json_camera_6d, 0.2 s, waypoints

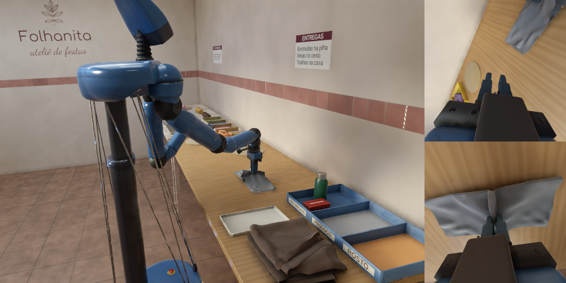R 244 175 1754, 4 96 28, 28 25 -92, 10. L 36 -6 1906, 75 53 39, -46 84 -28, 18. Base. Camera 720, -4 -96 -28
{"right": {"position": [0.244, 0.175, 1.754], "rotation": [0.958, -0.113, 0.264, 0.285, 0.254, -0.924], "gripper": 0.010}, "left": {"position": [0.036, -0.006, 1.906], "rotation": [0.473, -0.031, -0.881, -0.458, 0.845, -0.276], "gripper": 0.018}, "base": [0.000, 0.000, 0.000]}

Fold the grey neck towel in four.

{"right": {"position": [0.244, 0.159, 1.750], "rotation": [0.958, -0.112, 0.264, 0.285, 0.254, -0.924], "gripper": 0.006}, "left": {"position": [0.036, -0.006, 1.906], "rotation": [0.473, -0.031, -0.881, -0.458, 0.845, -0.276], "gripper": 0.018}, "base": [0.000, 0.000, 0.000]}
